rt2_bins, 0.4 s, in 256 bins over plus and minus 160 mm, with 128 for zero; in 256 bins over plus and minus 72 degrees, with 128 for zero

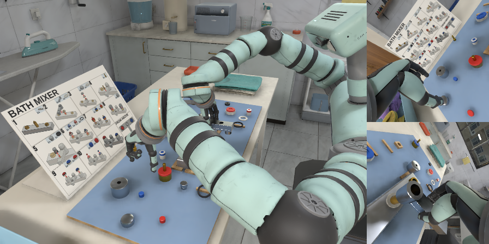R 505 -3 122, -16 -2 -99, -1 -100 2, 22, tips 9 21 104, 14 55 105, 3 56 105. L 571 326 180, 0 0 -100, -98 21 0, 37, tips 13 -5 105, 12 -73 105, 5 -37 62. Base. Camera 264 759 587, 36 -79 -50, -92 -40 -3

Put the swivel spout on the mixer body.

0 127 128 124 127 122 128 234 128 128 128 129 133 130 128 128 128 128 128 128 128 128 128 136 128 128 128 128 128 128 128 128 128 128 128 128
